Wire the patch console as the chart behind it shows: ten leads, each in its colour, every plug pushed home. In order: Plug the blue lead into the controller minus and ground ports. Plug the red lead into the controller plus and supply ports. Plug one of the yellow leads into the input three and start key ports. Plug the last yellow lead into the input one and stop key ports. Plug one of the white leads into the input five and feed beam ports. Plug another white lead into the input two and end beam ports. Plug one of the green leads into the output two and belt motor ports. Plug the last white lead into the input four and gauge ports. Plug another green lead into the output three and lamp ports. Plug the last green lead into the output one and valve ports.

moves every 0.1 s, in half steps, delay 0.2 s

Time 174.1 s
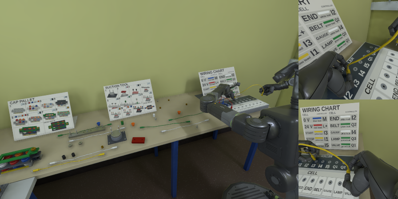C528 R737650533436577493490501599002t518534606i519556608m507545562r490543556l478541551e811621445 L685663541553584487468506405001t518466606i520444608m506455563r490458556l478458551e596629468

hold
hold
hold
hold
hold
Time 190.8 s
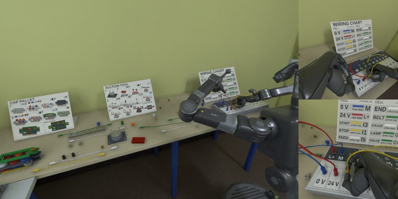C528 R672665512444583496489497599001t518534606i523555608m507545562r490543556l478541551e780615482 L635622500565576507511500401011t517472606i517434608m507457574r490459566l478461560e551610422

R502482498492502506500t500498500i501501500
R502476498t500497500i500502499
R502476496498500502500t500497499i500503499m500500501
R500486496t500498500i498506500m500499505r500499502l501498502
Rt499500500i497505500m500498507r500498506l500498505
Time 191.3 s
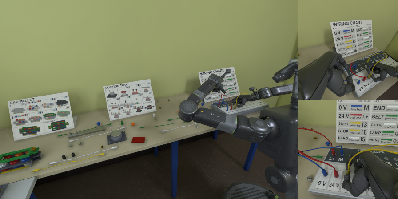C528 R672662512442581494490500599005t518531607i524557608m507545562r490543556l478541551e781614482 L635622501565576507511500401011t517472606i517434608m507457574r490459566l478461560e551610422

Ri496503500m500498508r500498504
Rt500501500i497501500m499500506r500497504
Rt500501500i498500500m499501504r500499505l500501503
Ri498500500m500501503
Rm500500502l500500503
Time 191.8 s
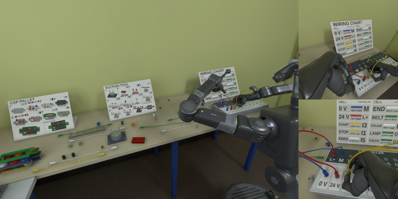C528 R672661512442581493490501599007t517531606i519562608m506543572r490540561l478539556e781613481 L635622501565576507511500401011t517472606i517434608m507457574r490459566l478461560e551610422

Rr500500502
Rt500503500i500497500r500500501l501499502
R504496500t500505500i501495500
hold
Rt500503500i501495500
R502498498500500502500i500495500
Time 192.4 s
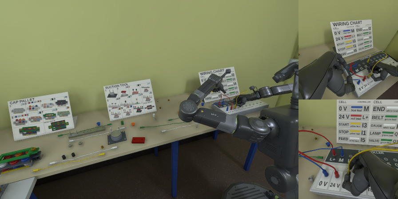C528 R672661512442581493490501599003t517533607i518560608m506543574r490540566l479539560e781613481 L635622501565576507511500401011t517472606i517434608m507457574r490459566l478461560e551610422

R502502498t500501500i500495500
R502506498t500502500i500495500
R502510498t500500499i500498499
R502512498t500505497i501494496m500500498r500501498l500500498
R500516498t501509495i502490494m500500497r500500497
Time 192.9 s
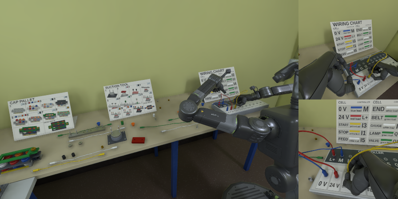C528 R673661512441580493490500599000t518536607i519555609m506543574r490540566l479539560e782613481 L635622500565576507511500401011t517472606i517434608m507457574r490459566l478461560e551610422

R500520498t500511495i502489494m500500497l501500497
R500522498m500500497r500500497l501501497
R502524498m500500497r500500497
R500524498m500500497r500500497l500500498
R500520496t499510495m500500497r500500497l500500498
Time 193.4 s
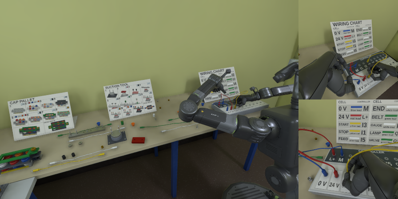C528 R673662512441580494489500599000t520536606i520554607m506543571r490540563l479539557e782615481 L635622500565576507511500401011t517472606i517434608m507457574r490459566l478461560e551610422

R500520496
Rm500500497r500501497l500501498
hold
R502520496i500490495m500500497l500501498
Rm500501498
R502518496t499506498i500494497m500500501r500500501l500500501 L504492498
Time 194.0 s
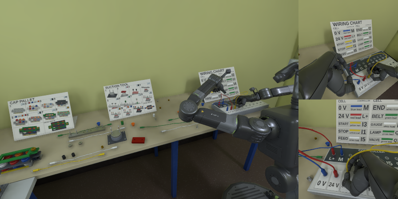C528 R673663512440580494490500599000t520535605i521554607m506543565r490541558l479541553e782615481 L635622500565576507511500401011t517472606i517434608m507457574r490459566l478461560e551610422

R502514496t499499502i499504500m500500506r500499504l500500503 L508486498
R502510496498500498500t498494503i498511501m500501508r500499508l501498507 L510482498500498500500
R502502496t498492503i498512501m500501507 L512480496
R504496498t497490504i498511502m500500505r499501504l500499504 L514476494502498500500
R506490496t496490503i499503500r499500502l500500502 L514476492502498502500
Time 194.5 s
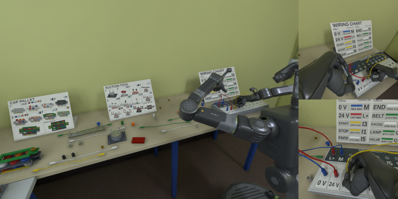C528 R672663512441581493489500599002t520535605i518560607m506544570r491540563l479540557e782615482 L636620500565576508512500401011t517472606i517434608m507457574r490459566l478461560e552609422

R512480498t499498499r500500501e508486492 L512476492500496502500
R520474498i500499500e514482486 L512476494
R530466488t501503499e530482476 L512478496500498500500
R540456476e538484466 L514478496502498500500
R548448466e548482456 L514480494
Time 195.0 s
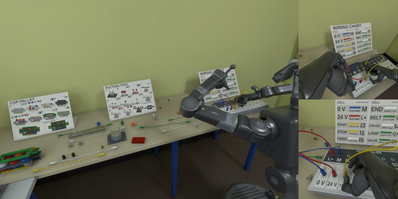C528 R676659512441581493490501599013t517527607i517566608m506543574r490540566l479539560e784613480 L639614499564576509515500401011t517472606i517434608m507457574r490459566l478461560e553606425

R554442460 L514480494500498500500
R560436458 L512480494
R562430458 L512480496500496500500
R554420462500498500500 L512478496
R536414468500496502500 L512478496
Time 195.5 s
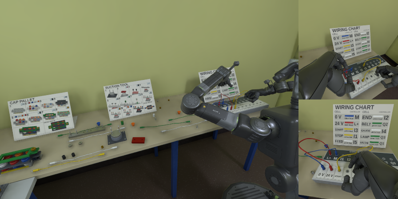C528 R689645502441581494490500599011t517528607i517566608m506543574r490540566l479539560e797609467 L643609498564576511516500401011t517472606i517434608m507457574r490459566l478461560e555602426

R490422486498494504500 L510478496500498500500
R444432504498492504500e456450538 L510478496500496500500
R414442517498490504500e434440556 L508480496
R408448519500492506500 L510480494500498500500
R422460515500494506500 L510482494
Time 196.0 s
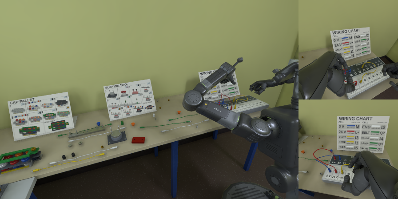C528 R688625498439579490485500599011t517529607i517566608m506543574r490540566l479539560e799603462 L646603498563577513519500402011t517472606i517434608m507457574r490459566l478461560e557599429

R442468510500494506500 L508484494502498500500
R468482506 L506490496
hold
hold
hold
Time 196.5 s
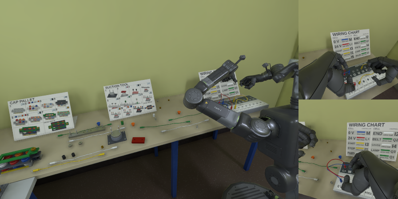C528 R672618502437577487480501598011t517529607i517566608m506543574r490540566l479539560e785594472 L648600497563576514521501402011t517472606i517434608m507457574r490459566l478461560e559596430

B500501500
B501505501
B502511503
B503518505
B504524506
